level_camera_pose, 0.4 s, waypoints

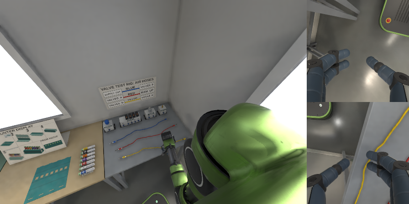R 112 927 372, -16 97 18, -67 -24 70, 30, tips 0 -24 145, 12 23 147, -12 23 147. L -348 927 -41, -16 97 17, 66 24 -71, 30, tips 0 24 145, 12 -23 146, -12 -23 146. Base. Head -36 42. Camera 1852, 0 67 74, 100 0 0
R528732343484597518433476570030t500500500i500500500m500500500 L413732240484597517566524429030t500500500i500500500m500500500 B500500500 E500500

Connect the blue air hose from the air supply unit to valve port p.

B599455455
